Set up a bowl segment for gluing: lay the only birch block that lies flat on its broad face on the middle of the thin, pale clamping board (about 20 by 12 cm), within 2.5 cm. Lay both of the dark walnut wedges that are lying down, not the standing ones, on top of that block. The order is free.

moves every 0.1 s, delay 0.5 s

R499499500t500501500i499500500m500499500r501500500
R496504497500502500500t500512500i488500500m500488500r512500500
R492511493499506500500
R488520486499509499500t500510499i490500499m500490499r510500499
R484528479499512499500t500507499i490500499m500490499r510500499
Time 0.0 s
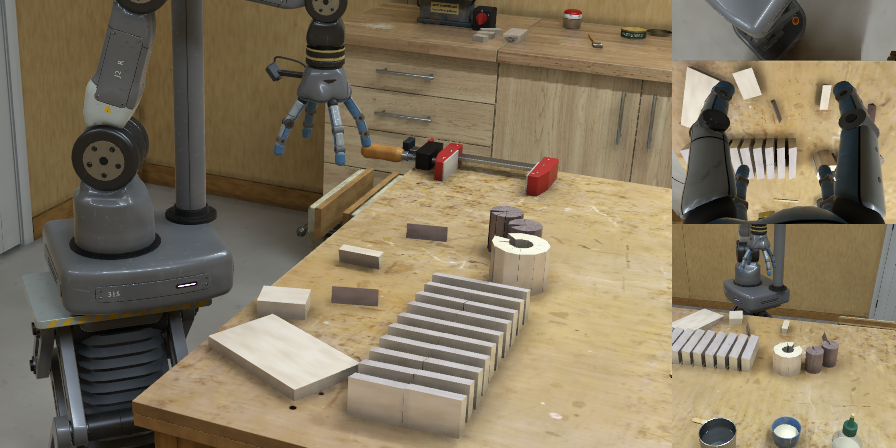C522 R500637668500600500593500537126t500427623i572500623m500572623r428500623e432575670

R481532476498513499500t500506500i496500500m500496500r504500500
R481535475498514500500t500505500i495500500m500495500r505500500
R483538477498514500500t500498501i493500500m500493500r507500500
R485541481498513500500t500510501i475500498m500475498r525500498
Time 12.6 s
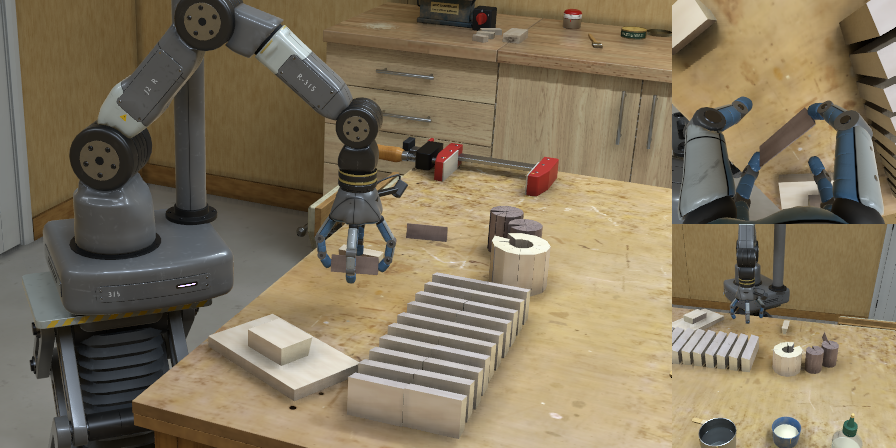C522 R513678654500600500486500401090t500448623i542500623m500552623r458500623e457587663

R476498455500519500500
R476499455499518500500
R477501458499518500500
R479504463500517500500
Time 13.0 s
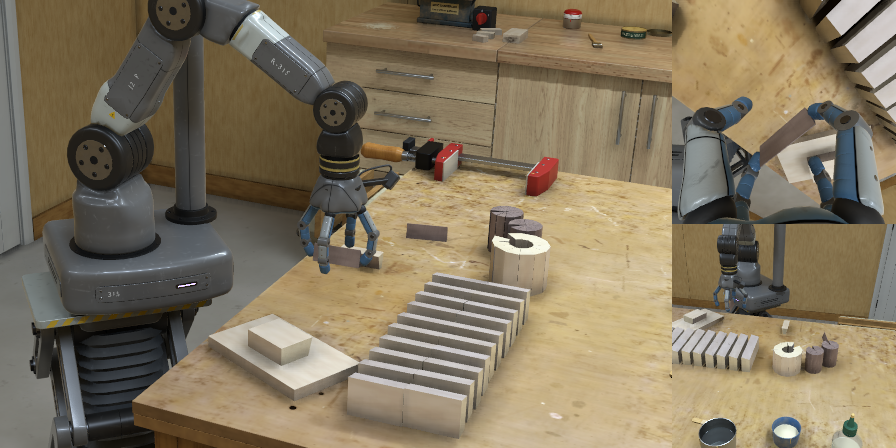C522 R506671637501600500462500408090t500448623i542500623m500552623r458500623e449582659

R484508473500513501500
R490510483499508501500
R495507493
hold
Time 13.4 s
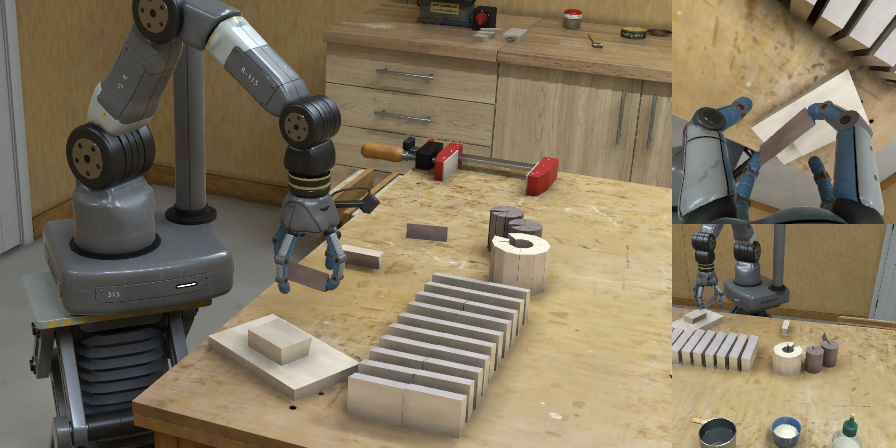C522 R495671617501600500437501422090t500448623i542500623m500552623r458500623e445582652

hold
hold
hold
hold
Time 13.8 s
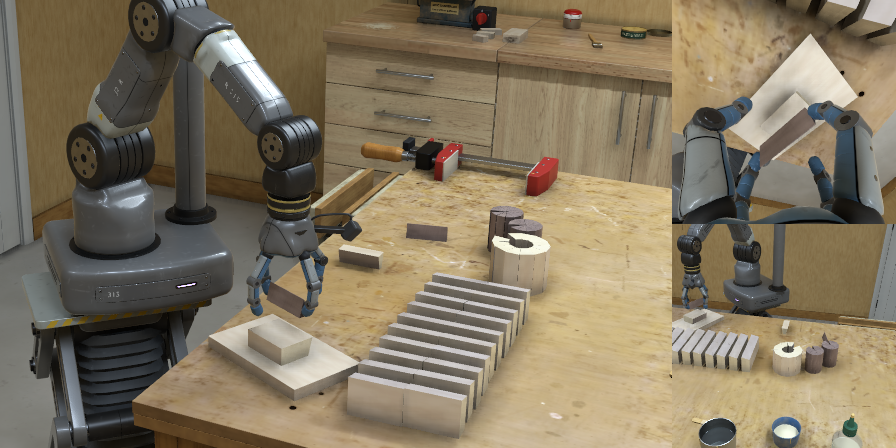C522 R489674606500600501425500434090t500448623i542500623m500552623r458500623e444584646

R498506501
R498514501
R499516501
R499514501500499499500
R498511501
R498507501
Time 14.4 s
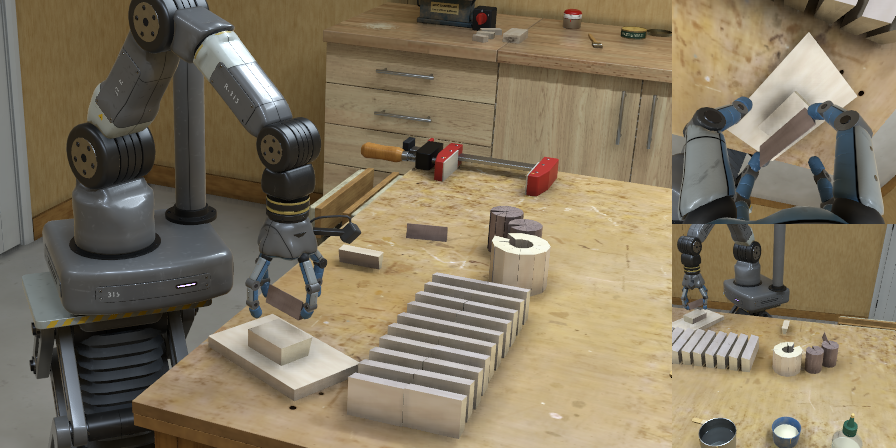C522 R489675606500600500425500434090t500448623i542500623m500552623r458500623e444584645

R499503501
hold
hold
Ri496500500r504500500
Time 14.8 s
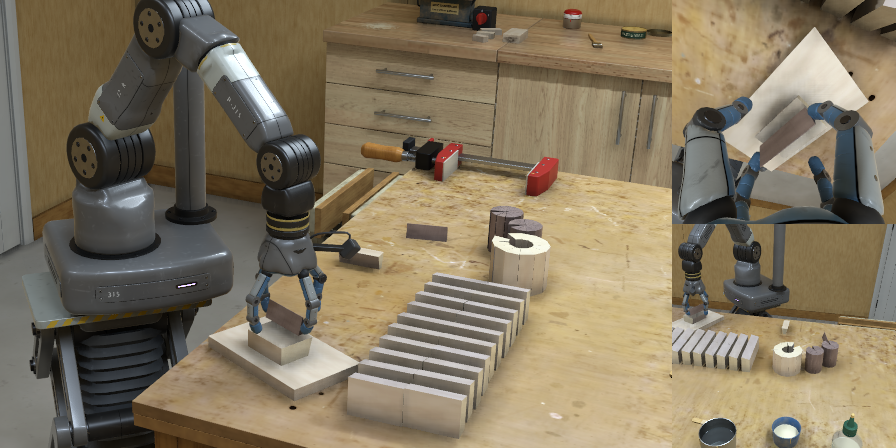C522 R489682606500600500425500433090t500448623i542500623m500552623r458500623e446586643

Ri500500501r501500500
Rt500498500i502500500m500502500r498500500
Rt500495500i504500500m500505500r496500500
Rt500493500i514500499m500507500r486500500
Rt500497500m500503500
Ri509500500r491500500
Rt500501500i503500500
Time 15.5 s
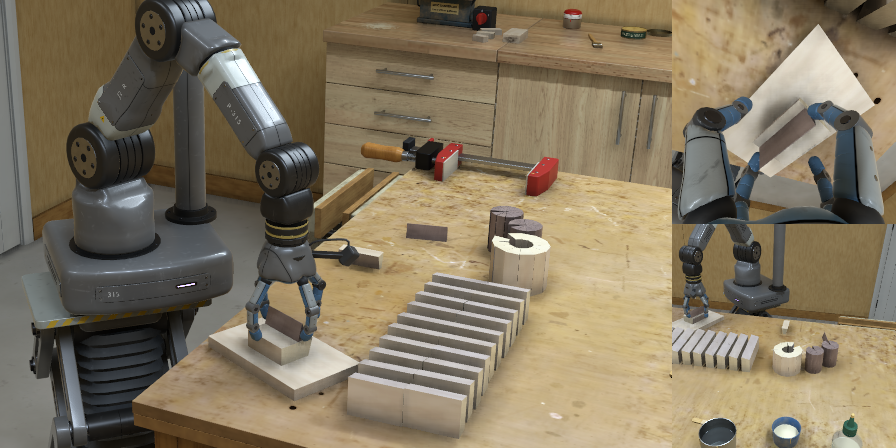C522 R489684606500600500425500433090t500448623i542500624m500552623r458500623e447587643

Rt500501500i501500500
hold
R499493501
R499483501
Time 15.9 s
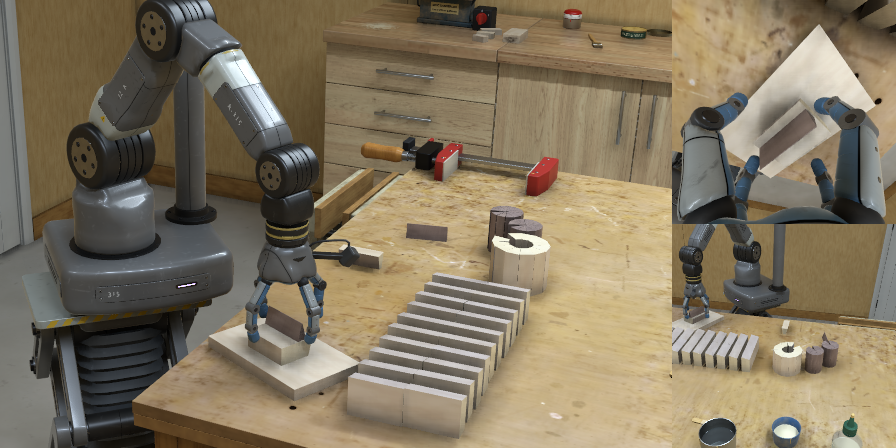C522 R489684606500600500425500433101t500442623i553500624m500557623r447500624e447587643

R502475508
R507469520
R513472532
R518483542
R520493547500499500500
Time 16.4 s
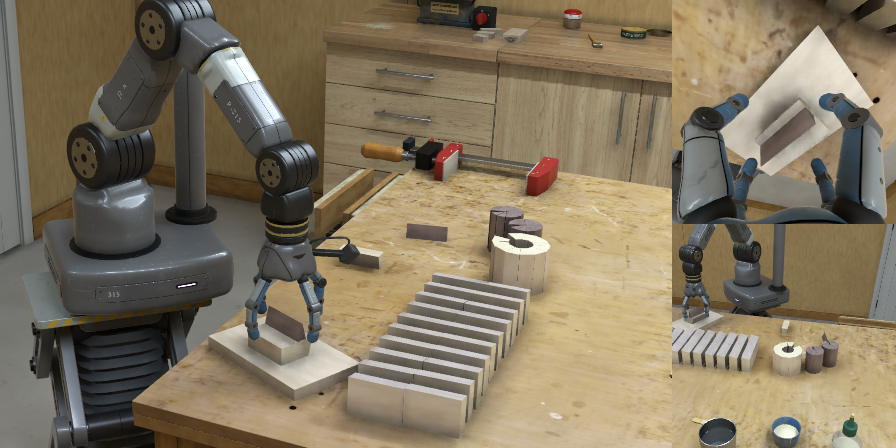C522 R489682606500600500425500433099t500444623i556500623m500557623r444500624e447586643

R520498547501498500500
R520499546501496499500
R521499545501494498500
R521499546501492497500
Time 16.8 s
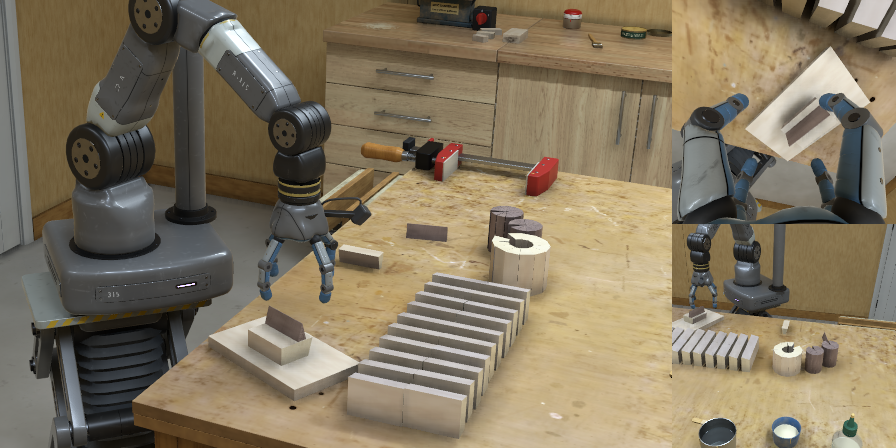C522 R494671617501600500425500433099t500444623i556500623m500557623r444500624e444582650

R520498547502491497500
R520498547502491498500
R521499547501490498500
R520499547501490497500
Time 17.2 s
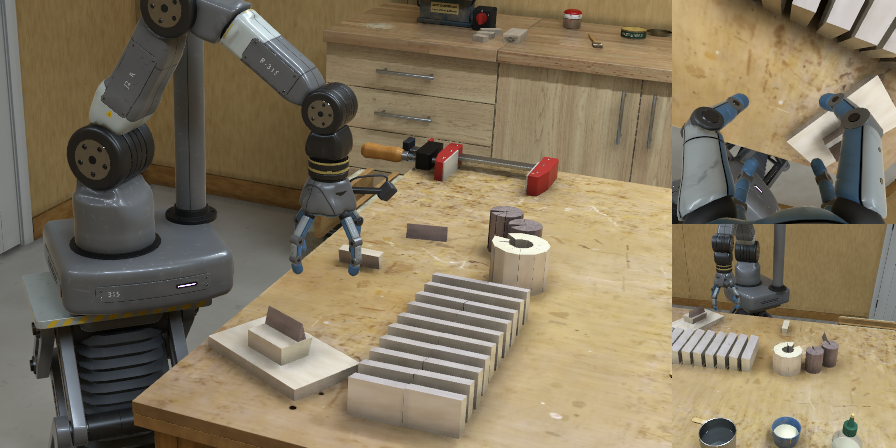C522 R504670637501600500429500430099t500444623i556500623m500557623r444500624e446581658

R519498546502491497500
R519498546502491497500
R520498547502490498500
R521498547502490498500
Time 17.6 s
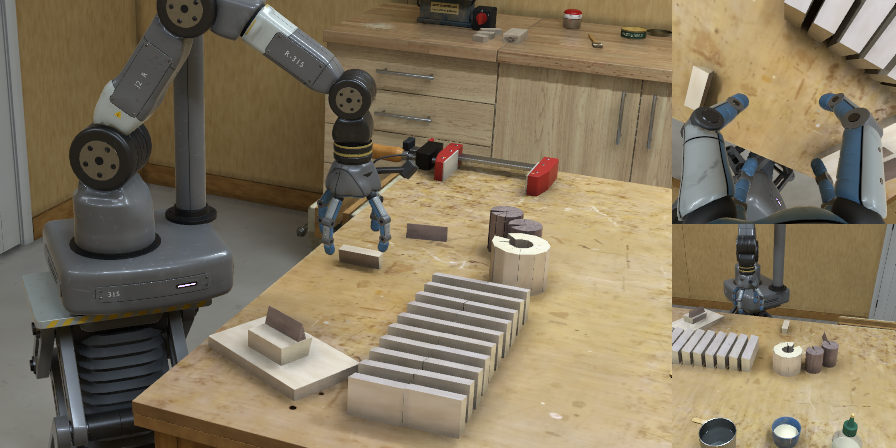C522 R514670658504600501439503421099t500444623i556500623m500557623r444500624e450582664

R522498547502491497500
R521498546502491497500
R520499545503491498500
R520500545503491498500
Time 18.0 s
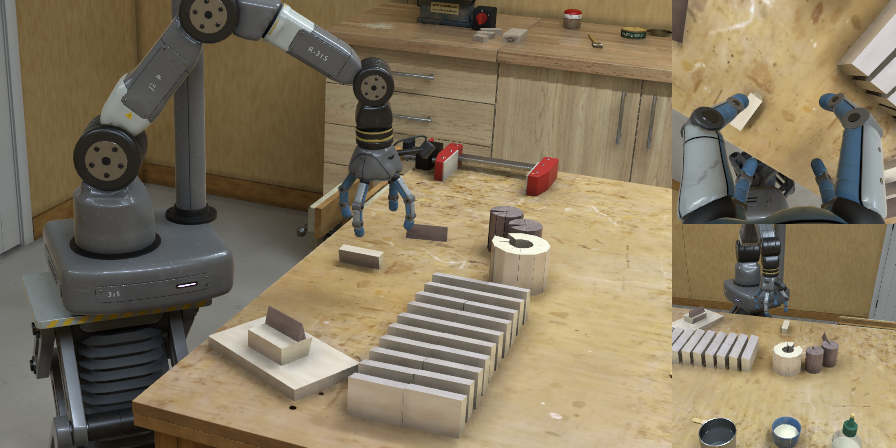C522 R524670679507600504452507413099t500444623i556500623m500557623r444500624e456586672

R519500545502490498500
R518503543502491498500
R517509539502493498500
R513515530502495498500
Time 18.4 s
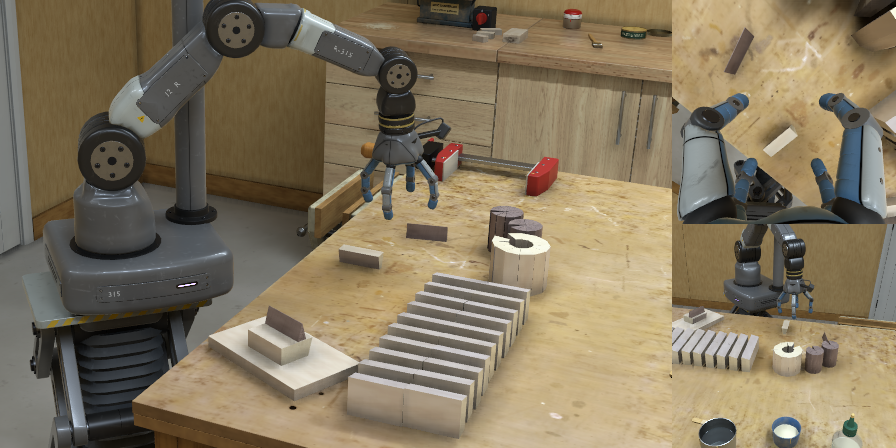C522 R534669700509599507465510407099t500444623i556500623m500557623r444500624e463593680

R507518517501497499500
R503514506
R500506501
R499501500501500499500
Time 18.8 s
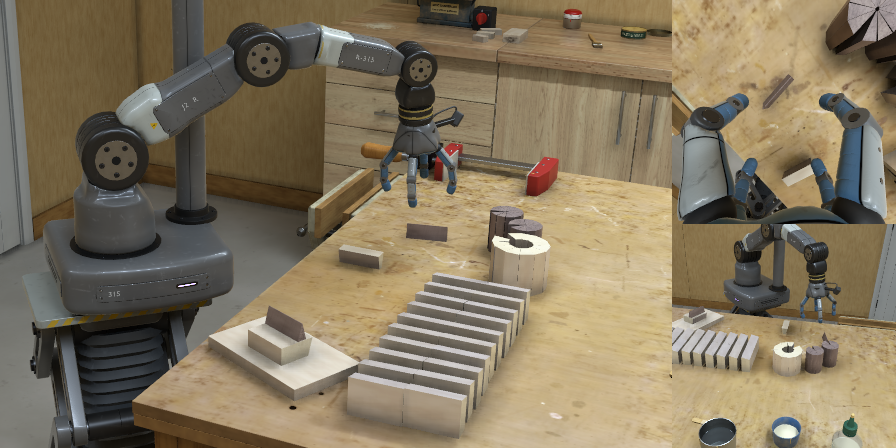C522 R543671719510599511478513403099t500444623i556500623m500557623r444500624e472606689

hold
hold
Rm500490501r505500500
hold
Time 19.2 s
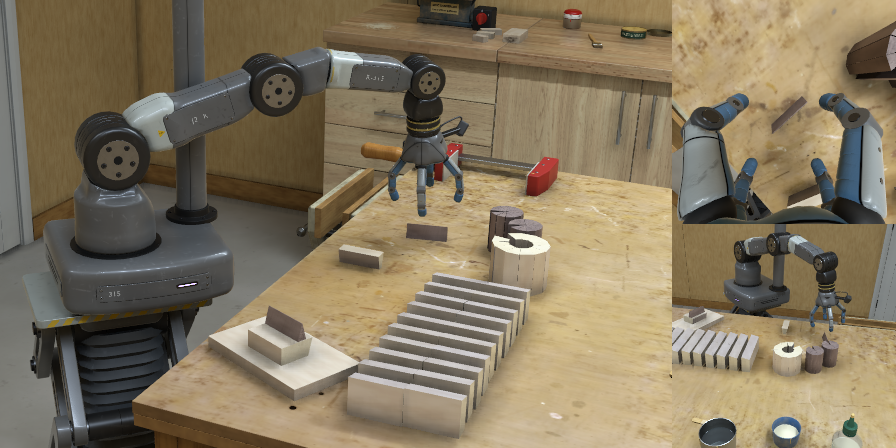C522 R547678726510599512482514403099t500444623i556500623m500557623r444500624e477620694

Rm500490501r505500500
Rm500490500r503500500
Rm500490500
Rm500490499
Rm500491499
